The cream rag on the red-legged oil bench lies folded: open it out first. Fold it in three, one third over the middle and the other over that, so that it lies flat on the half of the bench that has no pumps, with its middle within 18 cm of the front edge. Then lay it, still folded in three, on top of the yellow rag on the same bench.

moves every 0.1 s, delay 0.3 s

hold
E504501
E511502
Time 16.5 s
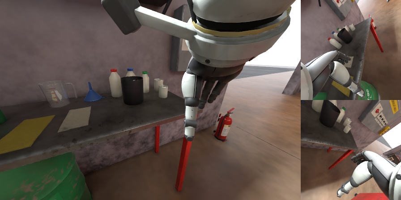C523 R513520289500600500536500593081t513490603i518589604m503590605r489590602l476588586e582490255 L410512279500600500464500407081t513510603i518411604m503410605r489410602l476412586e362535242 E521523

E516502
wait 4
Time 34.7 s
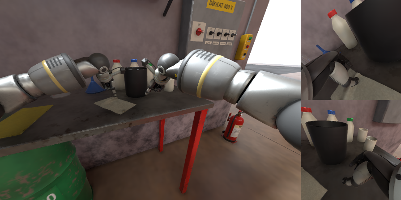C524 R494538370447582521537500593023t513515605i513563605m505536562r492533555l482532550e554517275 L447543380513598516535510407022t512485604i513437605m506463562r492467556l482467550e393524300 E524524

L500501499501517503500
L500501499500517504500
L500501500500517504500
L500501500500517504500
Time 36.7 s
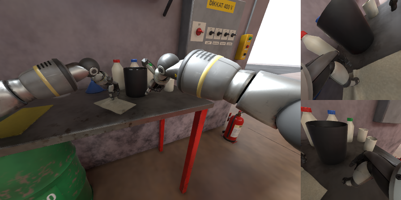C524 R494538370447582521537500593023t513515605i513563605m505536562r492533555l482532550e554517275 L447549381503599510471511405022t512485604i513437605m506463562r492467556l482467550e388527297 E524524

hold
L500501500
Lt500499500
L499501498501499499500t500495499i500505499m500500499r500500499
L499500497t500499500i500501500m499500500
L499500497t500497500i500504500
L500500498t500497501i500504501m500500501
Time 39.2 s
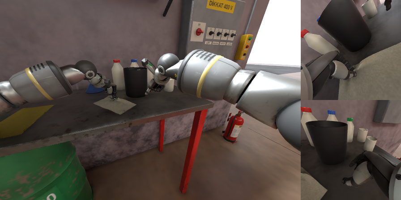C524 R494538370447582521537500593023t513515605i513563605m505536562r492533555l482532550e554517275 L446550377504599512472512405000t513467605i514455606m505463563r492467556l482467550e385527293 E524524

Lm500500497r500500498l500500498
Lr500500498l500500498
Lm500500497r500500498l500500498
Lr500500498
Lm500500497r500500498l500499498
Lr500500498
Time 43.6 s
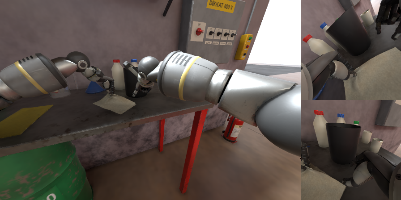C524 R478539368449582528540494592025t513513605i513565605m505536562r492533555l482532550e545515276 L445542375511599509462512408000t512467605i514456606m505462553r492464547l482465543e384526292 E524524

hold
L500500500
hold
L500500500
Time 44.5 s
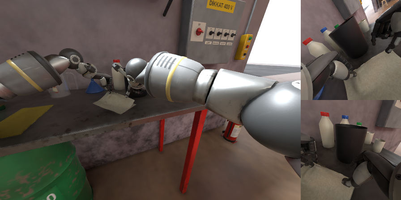C524 R471539366450582530541492591025t513513605i513565605m505536562r492533555l482532550e541515277 L444539375519598506454514412000t512467605i514456606m505462553r492464547l482465543e383526291 E524524

hold
hold
hold
hold
hold
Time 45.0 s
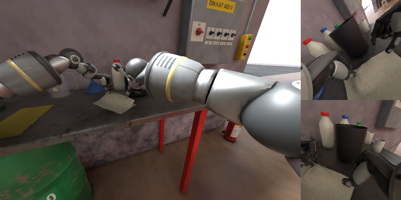C524 R471539366450582530541492591025t513513605i513565605m505536562r492533555l482532550e541515277 L444539375519598506454514412000t512467605i514456606m505462553r492464547l482465543e383526291 E524524

hold
hold
hold
hold
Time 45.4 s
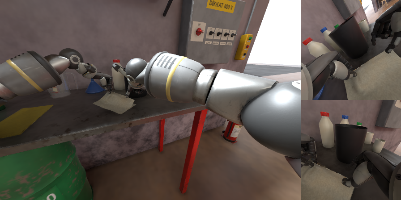C524 R471539366450582530541492591025t513513605i513565605m505536562r492533555l482532550e541515277 L444539375519598506454514412000t512467605i514456606m505462553r492464547l482465543e383526291 E524524

hold
hold
hold
hold
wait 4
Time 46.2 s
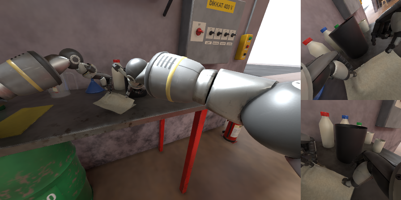C524 R471539366450582530541492591025t513513605i513565605m505536562r492533555l482532550e541515277 L444539375519598506454514412000t512467605i514456606m505462553r492464547l482465543e383526291 E524524

hold
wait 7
R499503499495500502500
R497506497489500505500
R496507496487501506500
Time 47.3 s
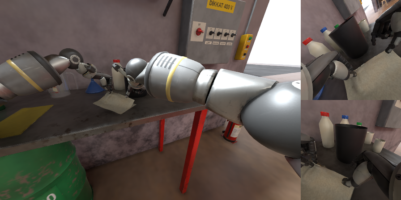C524 R471539366450582530541492591025t513513605i513565605m505536562r492533555l482532550e541515277 L444539375519598506454514412000t512467605i514456606m505462553r492464547l482465543e383526291 E524524

R497507496487501506500
R497507496486500506500
R497507496486500506500e489502500
R497507497487501506500e488498500
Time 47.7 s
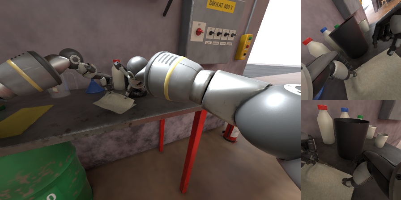C524 R470541365446582520542505591025t513513605i513565605m505536562r492533555l482532550e538516277 L444539375519598506454514412000t512467605i514456606m505462553r492464547l482465543e383526291 E524524

R498506497488501505500
R499504498492500503500
R499502499
hold
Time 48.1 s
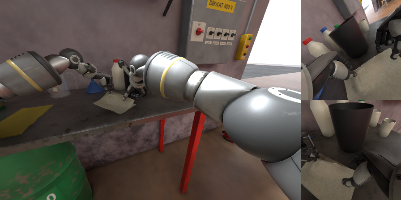C524 R468544363438579504541527587025t513513605i513565605m505536562r492533555l482532550e534517278 L444538375519598506454514412000t512467605i514456606m505462553r492464547l482465543e383526291 E524524

hold
hold
hold
hold
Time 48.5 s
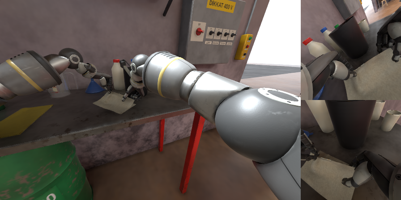C524 R468545362436577499540534585025t513513605i513565605m505536562r492533555l482532550e531517278 L444538375519598506454514412000t512467605i514456606m505462553r492464547l482465543e383526291 E524524

R501500501
hold
hold
hold
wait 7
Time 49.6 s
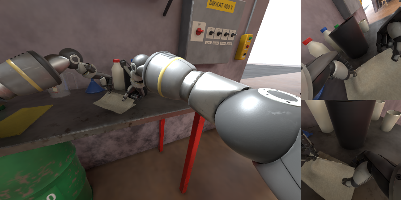C524 R468545362436577499540534585025t513513605i513565605m505536562r492533555l482532550e531517278 L444538375519598506454514412000t512467605i514456606m505462553r492464547l482465543e383526291 E524524

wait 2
Rt500504500i500497500
Rt500505500i500495500
Rt500505500i500495500
Rt500505500i500495500
Rt500505500i500495500
Rt500504500i500495500
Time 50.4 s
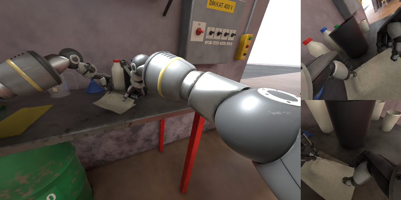C524 R468545362436577499540534585020t513517605i513562606m505536562r492533555l482532550e531517278 L444538375519598506454514412000t512467605i514456606m505462553r492464547l482465543e383526291 E524524

Rt500505500i500494500
Rt500505500i500494500
Rt500505500i500494500
Rt499505500i500494500
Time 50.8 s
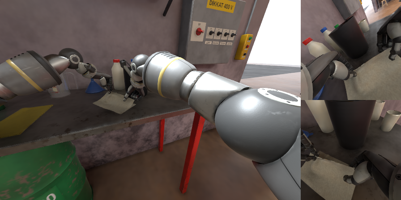C524 R468545362436577499540534585012t513522605i513556606m505536562r492533555l482532550e531517278 L444538375519598506454514412000t512467605i514456606m505462553r492464547l482465543e383526291 E524524

Rt499505500i500494500
Rt500505500i501494500
Rt500506500i501494499
Rt500506500i501493499
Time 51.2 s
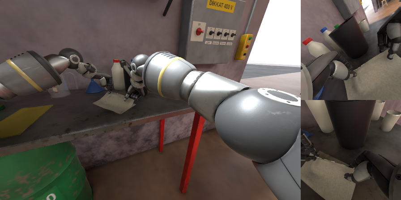C524 R468545362436577499540534585001t512529605i513548606m505536562r492533555l482532550e531517278 L444538375519598506454514412000t512467605i514456606m505462553r492464547l482465543e383526291 E524524

Rt500506500i501494498
Rt500507499
hold
Rt502515495i502490496m500500499r500501499l501500499
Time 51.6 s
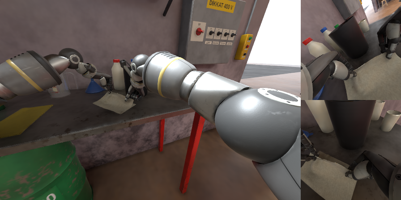C524 R468545362436577499540534585000t512532606i514544606m505536562r492533555l482532550e531517278 L444538375519598506454514412000t512467605i514456606m505462553r492464547l482465543e383526291 E524524

Rt502521492i503484493m501500497r500500497l501500498
Rt502524491i503481491
Rm500500497r500500498l501500498
Rm500500497r500500498l501500498
R500500500r500500498
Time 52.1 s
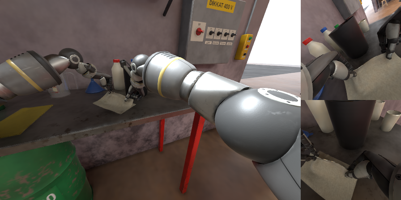C524 R468545362436577499540534585000t512532606i515542605m505536561r492534554l482533549e531517278 L444538375519598506454514412000t512467605i514456606m505462553r492464547l482465543e383526291 E524524

Rm500500497r500500498l500500498
Rr500500498l500500498
Rm500500497r500500498
Rr500501498l500501499
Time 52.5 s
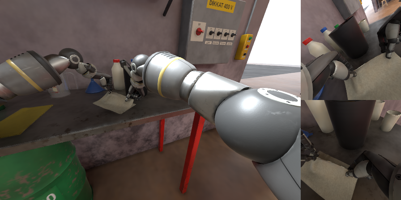C524 R468545362436577499540534585000t511534606i514544606m505537557r492533551l483533546e531517278 L444538375519598506454514412000t512467605i514456606m505462553r492464547l482465543e383526291 E524524

Rm500501498l500501499
hold
Rm500501499r500501499l500501499
hold
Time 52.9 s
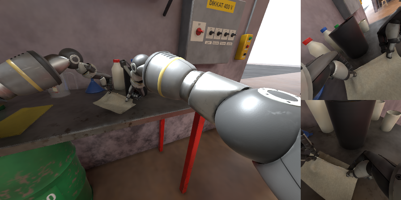C524 R468545362436577499540534585000t509534605i514542605m505537554r492533549l482533544e531517278 L444538375519598506454514412000t512467605i514456606m505462553r492464547l482465543e383526291 E524524

hold
Rr499501499l500501499
hold
hold
hold
Rr500501500
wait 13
R499498499 L500499500499500501500
R496490494503500499500 L498494496496501502500
R493482487506500498500 L496489492493502503500
R491478483507499497500 L495486490493503504500
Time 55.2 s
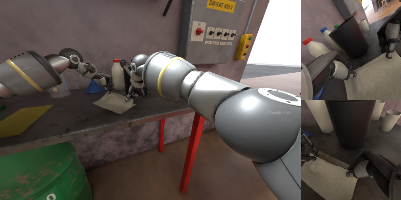C524 R468545362436577499540534585000t509534605i514542605m505538553r491536547l482535542e531517277 L444538375518598505454513412000t512467605i514456606m505462553r492464547l482465543e383525291 E524524

R489480482507499496500 L494486488494503504500
R487483480510498495500 L490488484500502500500
R485484477513498495500 L486488478506502496500
R484487474514498494500 L484490474509502495500
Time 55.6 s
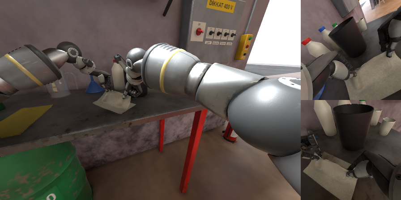C524 R466538358438579504540527587000t509534605i514542605m505538553r491536547l482535542e535513277 L442534372515599498452505413000t512467605i514456606m505462553r492464547l482465543e385524293 E524524

R484492474514498494500 L484493474510502494500
R485499475513497495500e505492497 L484499474511502493500
R485503476513497496500e505502500 L483504474512502492500
R485507477513498496500e501504501 L484509474513501492500
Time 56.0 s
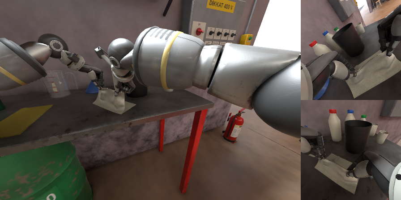C524 R459531348446582519539505592000t509534605i514542605m505538553r491536547l482535542e540504274 L436529362518598505449513415000t512467605i514456606m505462553r492464547l482465543e375526281 E524524

R486511478512498496500e499509503 L484513476513501492500
R487513479510497497500e499513504 L485515477509501494500e487508456
R488515481508497498500e498513504 L487517480506501496500e491506462
R490517483507498499500 L489519482504500497500e493506465
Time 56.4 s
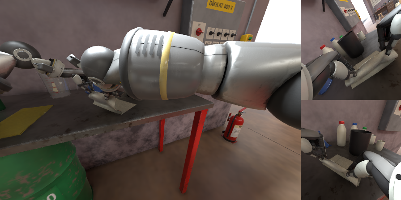C524 R454533339450581531536487592000t509534605i514542605m505538553r491536547l482535542e541504274 L430531353528594520450532420000t512467605i514456606m505462553r492464547l482465543e367530266 E524524

R490518484507498499500 L488520483503500497500
R491518487505498499500e496515504 L490519486502500498500
R493516490504499499500e496521505 L493518490
R495515492503500499500e496517504 L495517492501500500500
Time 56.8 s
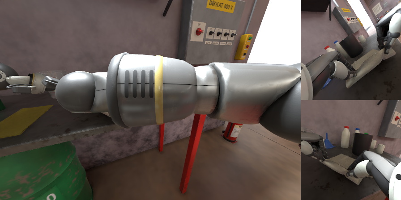C524 R448539331451578540532474591000t509534605i514542605m505538553r491536547l482535542e540509276 L425538344535589529452544424000t512467605i514456606m505462553r492464547l482465543e363534249 E524524

R496514493502500499500 L495515493
R498508496 L496509496
R499503499501500500500
L500500500
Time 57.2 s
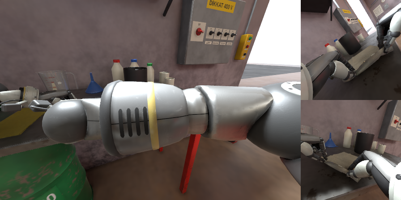C524 R445545326451575544530467590000t509535605i514542605m505538553r491536547l482535542e538515277 L421545339536588532453547425000t512467605i514456606m505462553r492464547l482465543e362536240 E524524

hold
hold
hold
hold
